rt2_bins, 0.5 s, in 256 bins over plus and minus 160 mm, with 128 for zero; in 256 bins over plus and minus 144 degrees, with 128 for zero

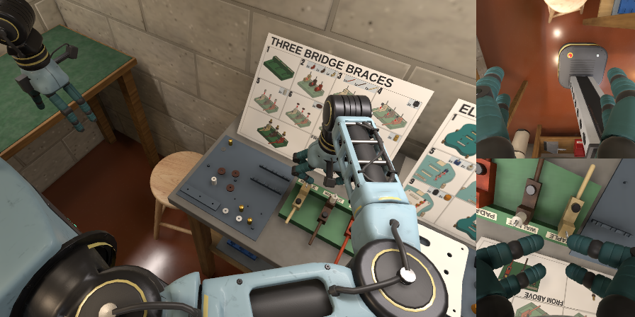R 520 -323 957, 1 0 -100, -36 93 -1, 21, tips 19 -18 109, 19 18 109, -19 18 109, -19 -18 109. L 318 249 1047, 0 0 -100, 0 -100 0, 112, tips 19 66 131, 19 -66 131, -19 -66 131, -19 66 131. Base. Camera 93 -344 1553, 51 29 -81, 52 -86 2

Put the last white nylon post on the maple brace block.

0 99 225 116 128 128 144 208 128 128 128 128 128 128 128 128 128 128 128 128 128 128 128 128 128 128 0 128 128 128 128 128 128 128 128 128 128 128 128 128 128 128
